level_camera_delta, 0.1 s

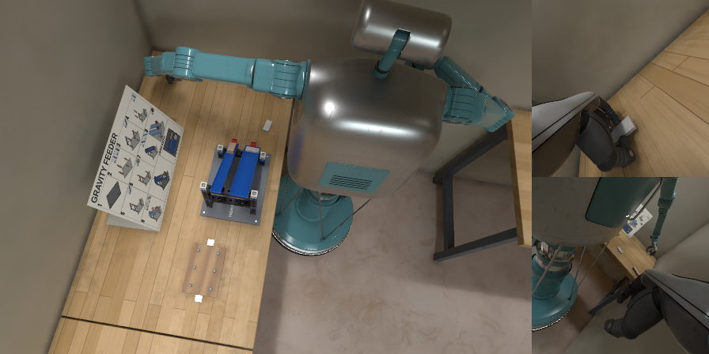R 505 1149 798, 0 100 0, -100 0 0, 21, tips 15 22 125, 15 73 125, 6 43 74. L -329 1275 940, 0 100 0, -11 0 -99, 11, tips 17 -27 106, 18 -64 107, 6 -44 69. Base. Camera 1282, 4 93 36, 100 -5 0

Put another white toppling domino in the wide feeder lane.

R500500500500500500501t500500500i500500500m500500500 L502500498500500500499t500500500i500502499m500500499 B500500500
